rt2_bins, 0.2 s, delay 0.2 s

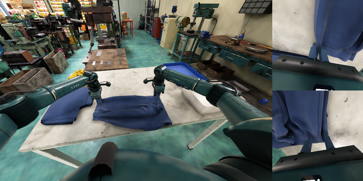R 519 -283 30, -8 1 -100, 99 -10 -8, 38. L 591 114 20, 0 0 -100, -99 10 0, 11. Base. Head -15 42. Camera 109 -22 513, 72 -19 -67, -26 -97 0

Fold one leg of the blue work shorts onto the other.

0 130 128 129 128 128 128 121 128 128 128 128 128 128 239 128 128 128 128 128
